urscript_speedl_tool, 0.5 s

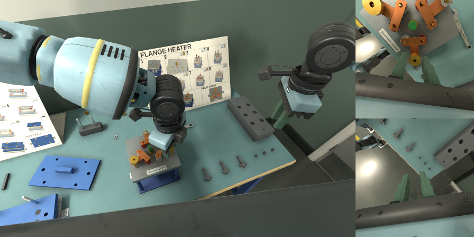R 279 360 293, 1 100 0, 17 -1 99, 23. L -24 442 251, -1 100 1, 45 0 89, 32. Base. Head -7 50. Camera 612, 0 77 64, 100 0 0

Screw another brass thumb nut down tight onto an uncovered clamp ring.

speedl(in_tool([0.000, 0.000, 0.000, 0.00, 0.00, 0.00]), a=5) # right
rq_move(202) # right
speedl(in_tool([0.000, 0.000, 0.000, 0.00, 0.00, 0.01]), a=5) # left
rq_move(255) # left
set_base([0.000, 0.000, 0.000])
set_head([0.00, 0.00])
